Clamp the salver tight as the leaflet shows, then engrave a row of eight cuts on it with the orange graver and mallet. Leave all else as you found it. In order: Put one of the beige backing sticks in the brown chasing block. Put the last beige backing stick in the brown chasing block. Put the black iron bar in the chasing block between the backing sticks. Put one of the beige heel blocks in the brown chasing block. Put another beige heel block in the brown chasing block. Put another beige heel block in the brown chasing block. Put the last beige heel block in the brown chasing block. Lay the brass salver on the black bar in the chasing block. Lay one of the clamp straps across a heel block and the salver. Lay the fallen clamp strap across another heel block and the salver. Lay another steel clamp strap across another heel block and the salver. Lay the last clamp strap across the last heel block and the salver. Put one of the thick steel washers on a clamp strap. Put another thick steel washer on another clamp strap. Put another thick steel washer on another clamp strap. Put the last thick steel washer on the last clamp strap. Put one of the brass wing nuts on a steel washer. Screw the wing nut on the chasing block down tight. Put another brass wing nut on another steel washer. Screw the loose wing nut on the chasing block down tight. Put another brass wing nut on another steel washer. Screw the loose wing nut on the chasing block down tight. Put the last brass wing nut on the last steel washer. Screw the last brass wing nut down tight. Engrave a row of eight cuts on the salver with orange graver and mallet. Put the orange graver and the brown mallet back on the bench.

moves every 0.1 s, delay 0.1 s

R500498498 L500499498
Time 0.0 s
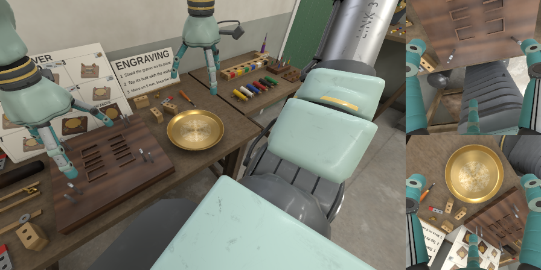C547 R495559362500600500440500420142t500418647i571541647m429541647e560492334 L425570308500600500560500580142t500582647i571459647m429459647e405502240 E447547

E510500
E534501
E568502
E599503
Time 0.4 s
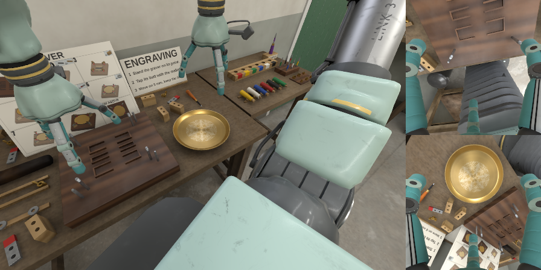C547 R511559361500600500431500428142t500418647i571541647m429541647e572492326 L435570316500600500569500572142t500582647i571459647m429459647e407502251 E454547

E620504
E623504
R500499499 E609504
E580503
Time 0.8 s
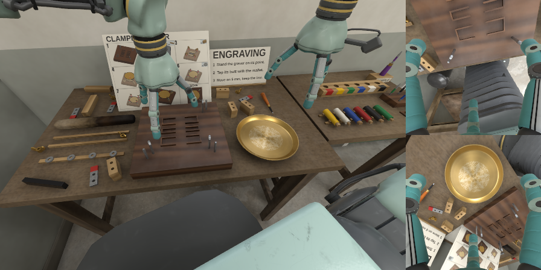C548 R573559338500600500405500470142t500418647i571541647m429541647e610492278 L485570335500600500595500530142t500582647i571459647m429459647e429502291 E483548

hold
hold
hold
hold
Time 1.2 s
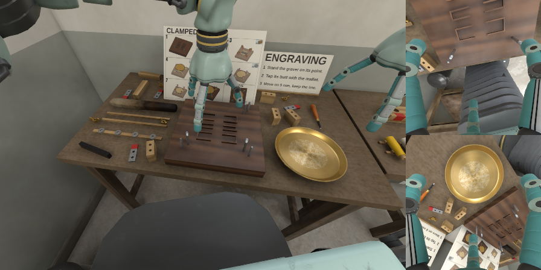C549 R590559325500600500401500485142t500418647i571541647m429541647e616492260 L501570336500600500599500515142t500582647i571459647m429459647e440502301 E492549

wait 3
R507506488
R516514477
R528525462
R537532452 L500498498
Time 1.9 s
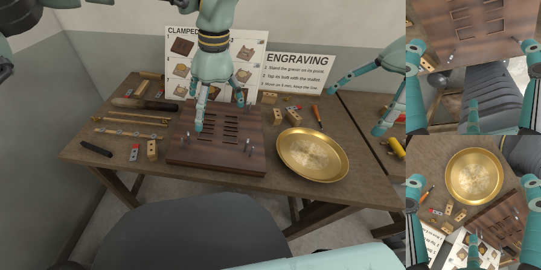C549 R593562321500600500401500485142t500418647i571541647m429541647e621495253 L502570335500600500599500515142t500582647i571459647m429459647e440502301 E492549

R542538445
R542539444500500499500
R536534451
R528527461
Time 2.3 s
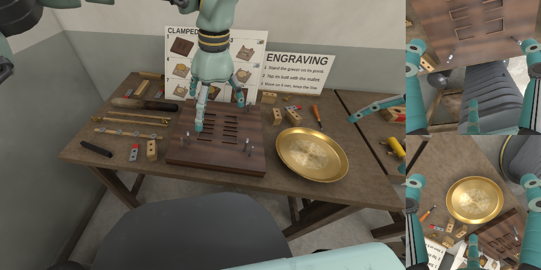C549 R607574304499600501401499486142t500418647i571541647m429541647e628505235 L502570336500600500599500515142t500582647i571459647m429459647e440502302 E492549

R517516475
hold
hold
hold
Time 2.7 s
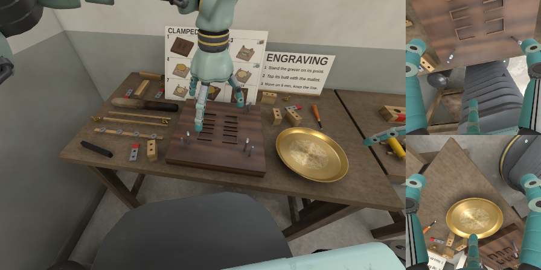C549 R613580297500600500401500486142t500418647i571541647m429541647e628507229 L501570336500600500599500515142t500582647i571459647m429459647e440502302 E492549

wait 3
R499498498
R499497498
hold
hold
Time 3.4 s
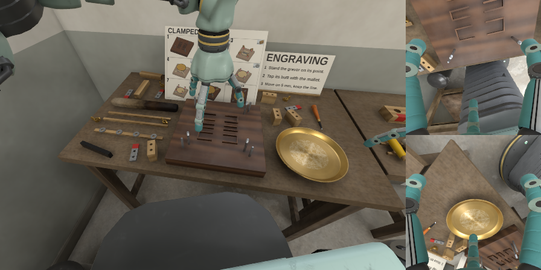C549 R613580296500600500401500486142t500418647i571541647m429541647e628506229 L502570336500600500599500515142t500582647i571459647m429459647e440502302 E492549

hold
hold
Re506511501
Re513525501
Re518536502
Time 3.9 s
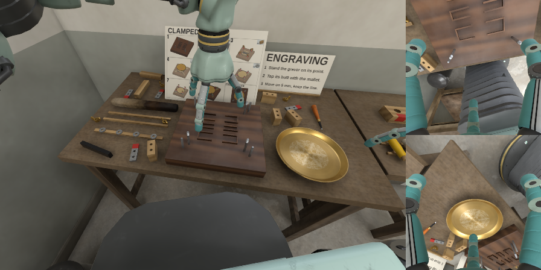C549 R613579296500600500401500486142t500418647i571541647m429541647e630509228 L502570336500600500599500515142t500582647i571459647m429459647e440502302 E492549

Re519541504
Re518541506
Re516540508
Re513537510
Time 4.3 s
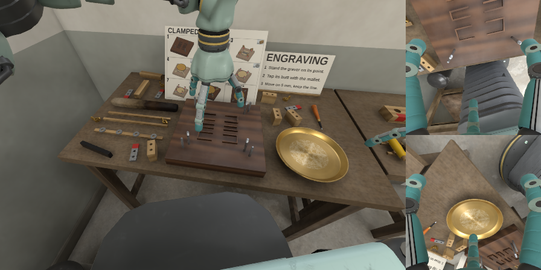C549 R613580296500600500401500486142t500418647i571541647m429541647e635522229 L502570336500600500599500515142t500582647i571459647m429459647e440502302 E492549

Re511536512
Re510536511
R499498499e508533512
Re506528512
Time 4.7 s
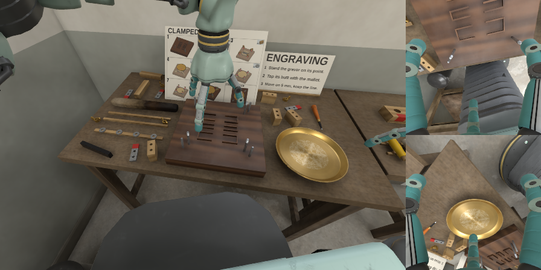C549 R613580296500600500401500486142t500418647i571541647m429541647e639534232 L501570336500600500599500515142t500582647i571459647m429459647e440502302 E492549

Re505526512
Re504524513
Re504524511
Re503522511
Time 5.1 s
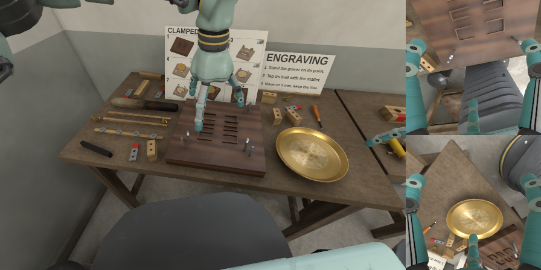C549 R613579296500600500401500486142t500418647i571541647m429541647e640542235 L501570336500600500599500515142t500582647i571459647m429459647e440502302 E492549

Re502520512
hold
Re501510508
hold
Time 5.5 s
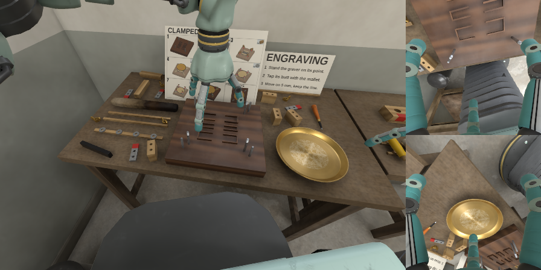C549 R613579296500600500401500486142t500418647i571541647m429541647e640547238 L501570336500600500599500515142t500582647i571459647m429459647e440501302 E492549

hold
hold
hold
hold
B500501497
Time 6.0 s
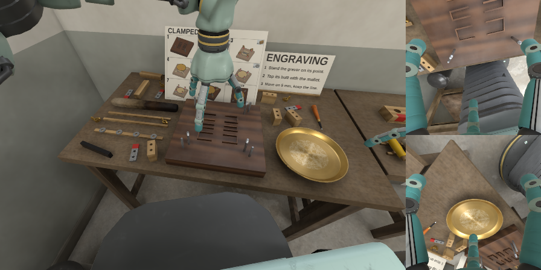C549 R613580296500600500401500486142t500418647i571541647m429541647e640549238 L501570336500600500599500515142t500582647i571459647m429459647e440502302 E492549

B500502490
B501504482
B501505474
B501507466
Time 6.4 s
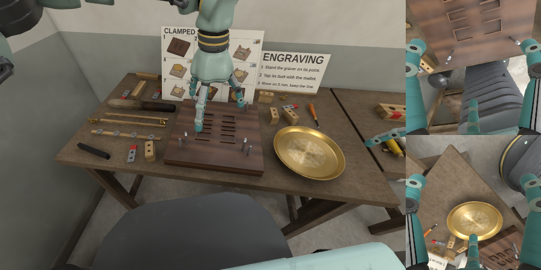C549 R613580296500600500401500486142t500418647i571541647m429541647e640548237 L501570336500600500599500515142t500582647i571459647m429459647e440502302 E492549

B501509459
B502510452
B503511445
B503513438
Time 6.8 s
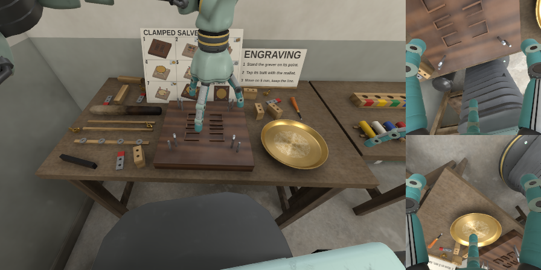C549 R613580296500600500401500486142t500418647i571541647m429541647e640548235 L501570336500600500599500515142t500582647i571459647m429459647e441502303 E492549

B503514433
B503515429
B503515425
B503516421
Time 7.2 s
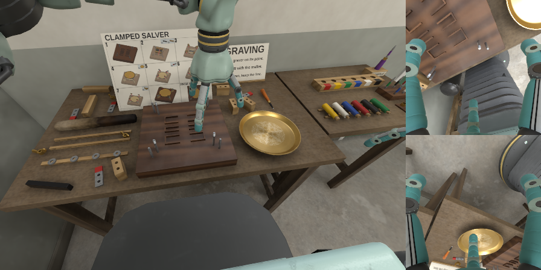C549 R613580296500600500401500486142t500418647i571541647m429541647e640548234 L501570336500600500599500515142t500582647i571459647m429459647e441502303 E492549

B504517419
B504517417
B504517416
B504518416
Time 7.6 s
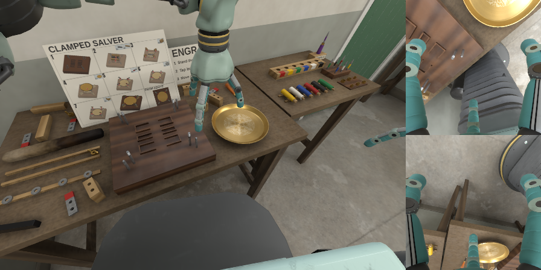C549 R613580296500600500401500486142t500418647i571541647m429541647e640548234 L501570336500600500599500515142t500582647i571459647m429459647e442502303 E492549

B504518417
B504517419
B503516421
B503515424
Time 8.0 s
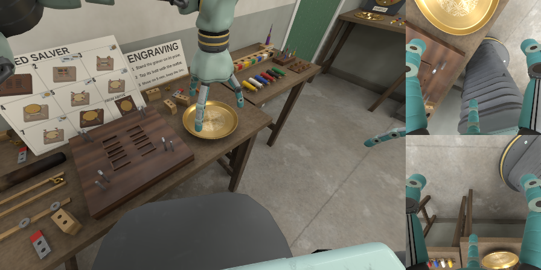C549 R613580296500600500401500486142t500418647i571541647m429541647e640548234 L501570336500600500599500515142t500582647i571459647m429459647e442502303 E492549

B503514429
B503514434
B503513439
B502512444
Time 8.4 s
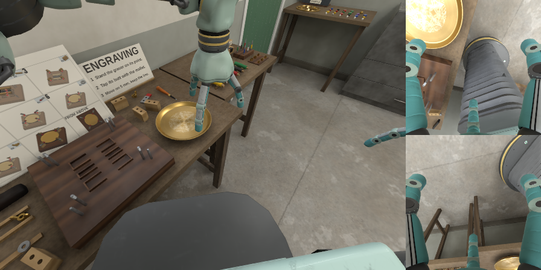C549 R613580296500600500401500486142t500418647i571541647m429541647e640548235 L501570336500600500599500515142t500582647i571459647m429459647e441502303 E492549

B502510451
B502509458
B501507466
B501505473
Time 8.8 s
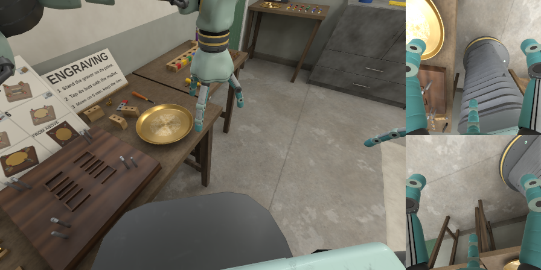C549 R613580296500600500401500486142t500418647i571541647m429541647e640549237 L502570336500600500599500515142t500582647i571459647m429459647e441502302 E492549

B501504481
B500502490
hold
hold
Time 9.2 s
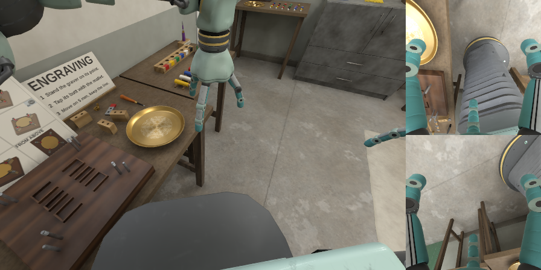C549 R613580296500600500401500486142t500418647i571541647m429541647e641548238 L502570336500600500599500515142t500582647i571459647m429459647e440502302 E492549

hold
hold
hold
L486501493500498500500t500492500i493504500m507504500
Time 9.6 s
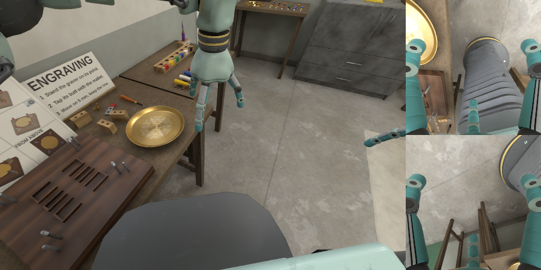C549 R613580296500600500401500486142t500418647i571541647m429541647e640548238 L501570336500600500599500515142t500582647i571459647m429459647e440502302 E492549

L471503487500496500500t500488500i489506500m511506500
L451505480500494500500t500489500i490506500m510506500
L436507474500492500500t500491500i491505500m509505500
L427509470500491500500t500494500i490506500m510506500
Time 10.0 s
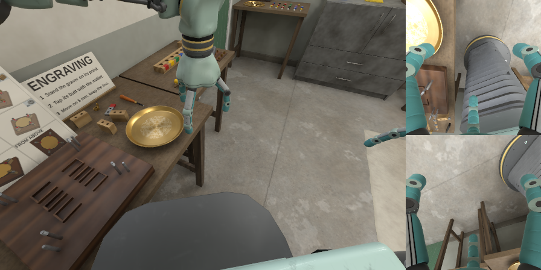C549 R613580296500600500401500486142t500418647i571541647m429541647e640548238 L489572331500600500598500520121t500569647i559466647m441466647e426500299 E492549

L424510468500490500500t500495500i490506500m510506500
L424510468500490500500t500495500i491505500m509505500
L424510468500490500500t500493500i490506500m510506500
L424511468499490500500t500492500i490506500m510506500
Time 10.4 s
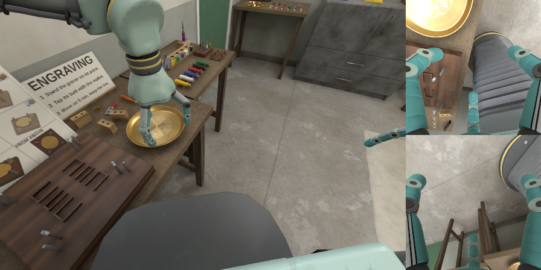C549 R613580296500600500401500486142t500418647i571541647m429541647e641549238 L464575321500600501595500532098t500561647i548473647m453473647e402501290 E492549

L424511468499490500500t500492500i490506500m510506500e435509456
L423510468499490500500t500492500i490506500m510506500
L424510467500490501500t500491500i490506500m510506500
L424510467500490501500t500491500i495503500m505503500
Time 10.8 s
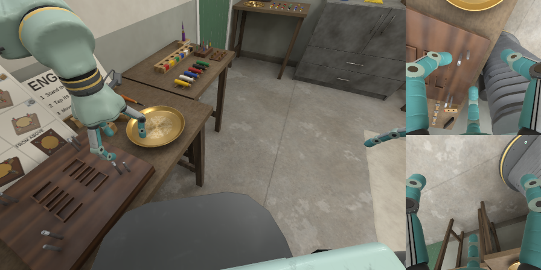C549 R613580296500600500401500486142t500418647i571541647m429541647e641549238 L439579311501600500591499542072t500551647i536480647m464480647e380505274 E492549

L424511468500490501500t500489500i496502500m504502500
L424511468499490500500t500488500e450535436
L424511468499490500500t500494498i489506497m511506497e453546435
L424510466499491501500t500497500i499501500m501501500e458556434
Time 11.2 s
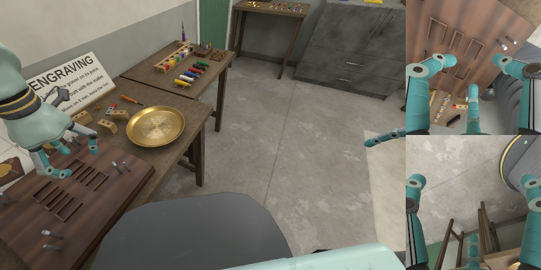C549 R613580296500600500401500486142t500418647i571541647m429541647e641549238 L414583300501600500585499552056t500538647i530482647m470482647e362516252 E492549

L425509465500490501500t500498500e465561433
L427508461500490501500e473564432
L428506458500490501500
L429505455499490501500
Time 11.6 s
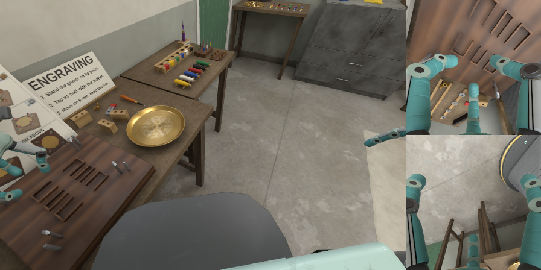C549 R613580296500600500401500486142t500418647i571541647m429541647e641549238 L390586288501600501579499561055t500536647i531483647m469483647e352538229 E492549

L431505453499490501500
L433506452499490501500e503554446
L433506452499489501500e508539448
L432505451499489501500e511520447
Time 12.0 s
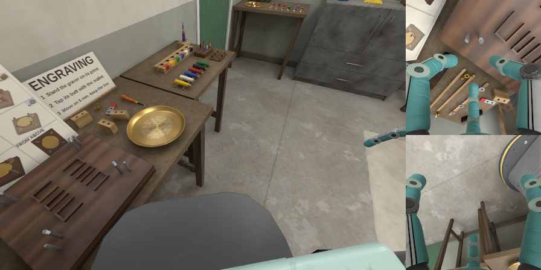C549 R613580297500600500401500486142t500418647i571541647m429541647e641549239 L367589274501600501572499570056t500536647i531482647m469482647e352557210 E492549

L431504451499489501500e513504447
L430503451499490501500e513490451
L430503451499490501500e513482457
L430503452499490502500e512477463
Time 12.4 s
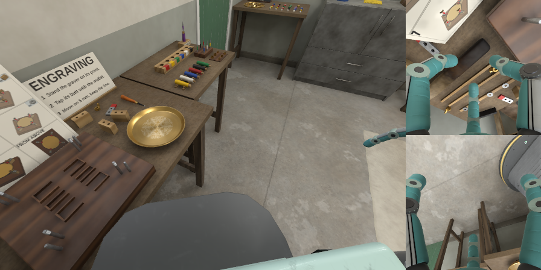C549 R613580297500600500401500486142t500418647i571541647m429541647e641549239 L345591258502600500562499578056t500536647i531482647m469482647e357557193 E492549

Re499500501 L431503452500490502500e511476472
L431504453500490502500e508481481
L432508453500490501500e505489490
L436517456500490501500e500498498
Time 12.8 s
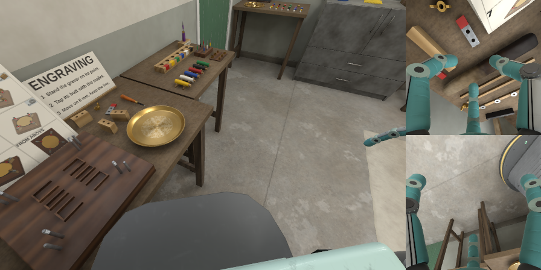C549 R613579297500600500401500486142t500418647i571541647m429541647e641548239 L322593242501600500553499585056t500536647i531482647m469482647e360550186 E492549

L442527460500491501500e499504502
L458531471500493501500e499509505
L474529482e499510503
L488520491e499508502
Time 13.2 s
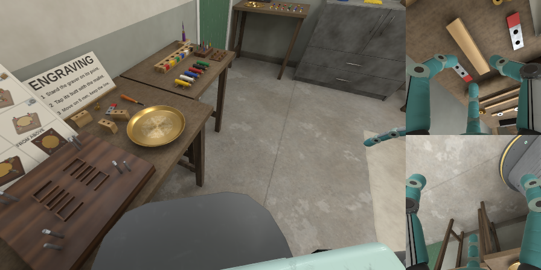C549 R613579297500600500401500486142t500418647i571541647m429541647e641548239 L307602231501600500545499589056t500536647i531482647m469482647e360552187 E492549

hold
hold
hold
L500499500
hold
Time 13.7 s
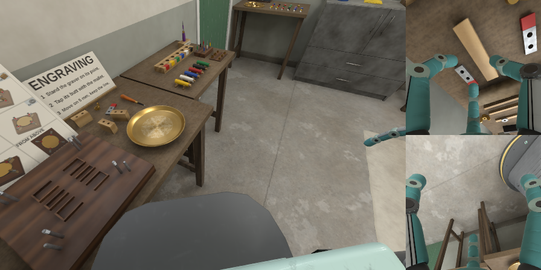C549 R613579297500600500401500486142t500418647i571541647m429541647e641548239 L305605231500600500545500589056t500536647i531482647m469482647e360553187 E492549

L500503501
L501510503500499501500
L501518504
L501524503
L501524502
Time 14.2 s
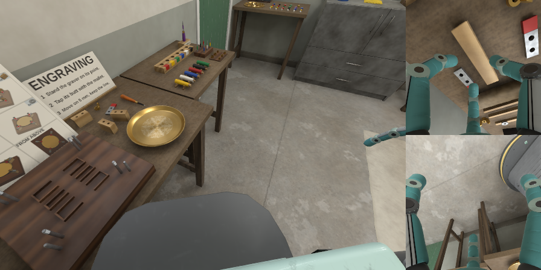C549 R613579297500600500401500486142t500418647i571541647m429541647e641548239 L305609232500600500544500590056t500536647i531482647m469482647e359555187 E492549

L501520501
L501513500
hold
hold
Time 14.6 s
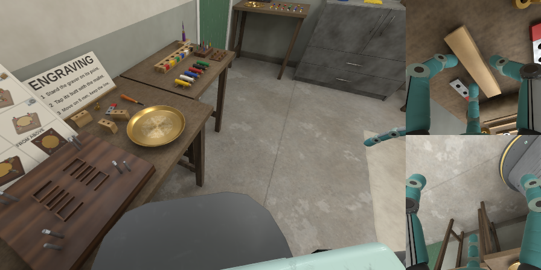C549 R613579297500600500401500486142t500418647i571541647m429541647e641548239 L305616232500600500544500590056t500536647i531482647m469482647e360557187 E492549

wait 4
L501498499
hold
hold
Lt500492500i492504500m508504500
Lt500488500i489506500m511506500
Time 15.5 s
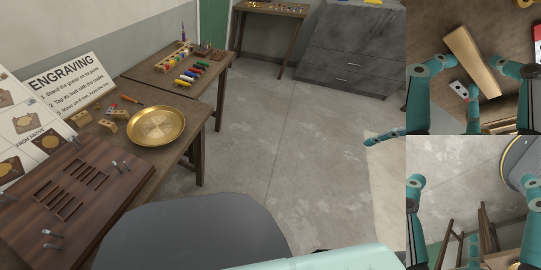C549 R613579297500600500401500486142t500418647i571541647m429541647e641548239 L306616232499600500544500590053t500534647i530483647m470483647e360557187 E492549

Lt500488500i489506500m511506500
Lt500498499i496502498m504502498
Lt500491496i489507494m511507494
Lt500482491i480514487m520514487
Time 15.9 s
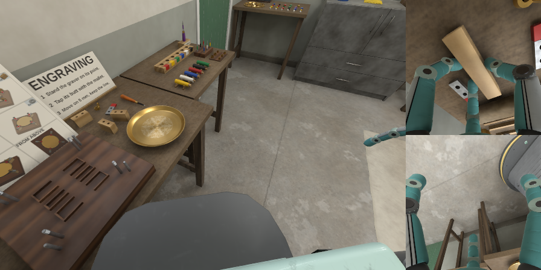C549 R613579297500600500401500486142t500418647i571541647m429541647e641548239 L306616232500600500544500590034t500528647i520487646m480487646e360557187 E492549

Lt500476488i477516485m523516485
Lt500478489i481514487m519514487
Lt500475489i485514490m515514490
Lt500476489i489514491
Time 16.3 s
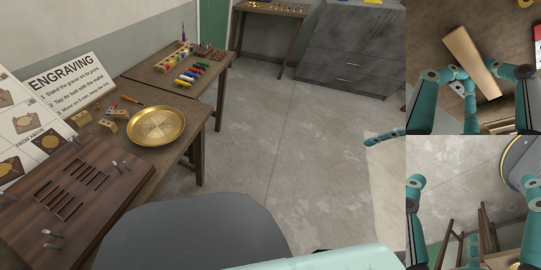C549 R613579297500600500401500486142t500418647i571541647m429541647e641548239 L306616232500600500544500590019t500527646i506488640m494488640e360557187 E492549

L500494499e500503501
L500486499
L500474499
L501463499
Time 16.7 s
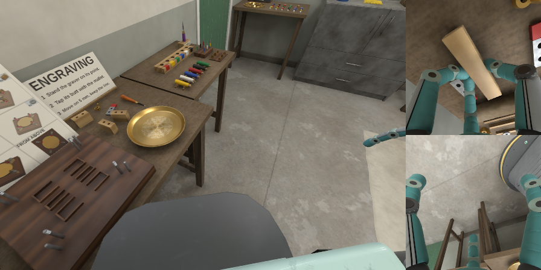C549 R613580297500600500401500486142t500418647i571541647m429541647e641549239 L305613232499600500544500590019t500526646i506488640m494488641e360557187 E492549

L501458500
L501460500
L501470499
L501482499
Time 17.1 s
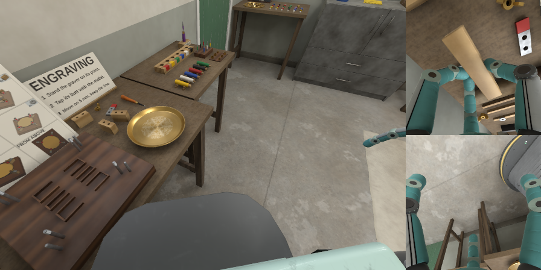C549 R613580297500600500401500486142t500418647i571541647m429541647e641549239 L305601232499600500544500590019t500526646i506488640m494488641e359552187 E492549

hold
hold
hold
hold
E507500
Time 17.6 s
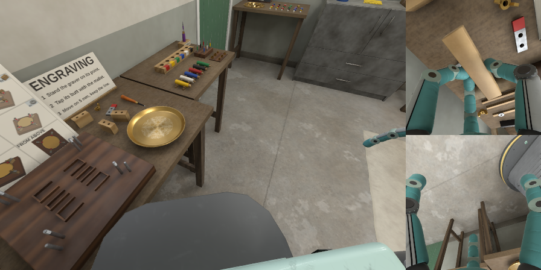C549 R613580297500600500401500486142t500418647i571541647m429541647e641549239 L306599232500600500544500590019t500526646i506488640m494488641e359551188 E492549

E529500
E561500
E595500
E622500
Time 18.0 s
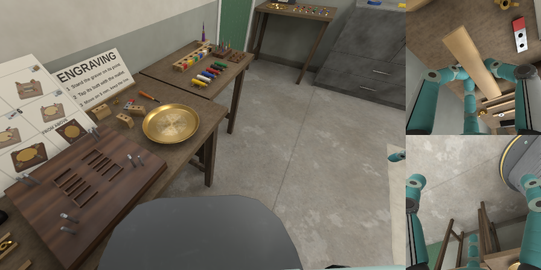C549 R625580271500600500400500506142t500418647i571541647m429541647e640549209 L310599271500600500562500579019t500526646i506488640m494488641e354551217 E504549

E636500
E636500
L500498499 E620500
E592500
